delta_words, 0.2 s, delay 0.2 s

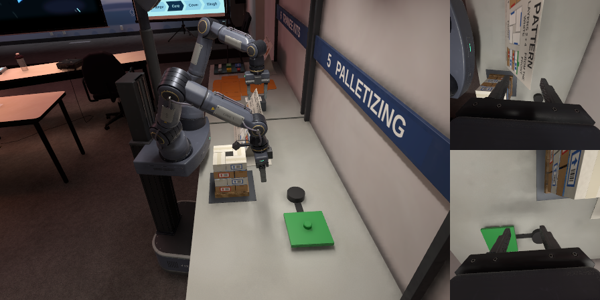R 99 713 858, 9 100 0, -1 0 100, 62. L 117 558 1252, 0 100 0, 100 0 1, 66. Base. Camera 919, -4 57 82, 100 7 0

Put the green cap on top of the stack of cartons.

R right 71 down 48 near 64 tipright 4 L tipaway 0 B500500500
